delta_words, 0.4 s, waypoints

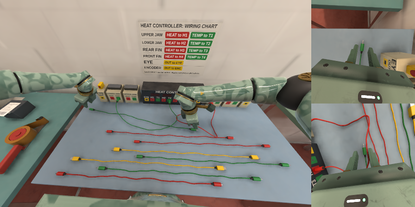R 206 468 290, 42 91 -5, -13 1 -99, 30. L -415 468 434, -40 91 13, 29 -1 96, 30. Base. Camera 535, 0 73 68, 100 0 0

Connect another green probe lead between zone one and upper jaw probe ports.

R right 2 down 5 near 4 cw 3 L left 4 down 6 near 1 ccw 3 B500500500
